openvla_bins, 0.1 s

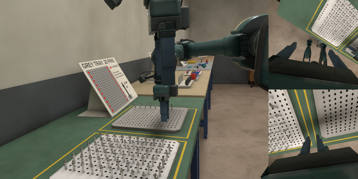R 108 96 740, 6 98 20, 36 -21 91, 20. L 56 -31 395, 6 98 19, 3 -20 98, 110. Base. Camera 319, -7 -98 -19

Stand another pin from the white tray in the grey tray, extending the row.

124 132 112 128 128 128 47 128 128 128 128 128 128 255 128 128 128
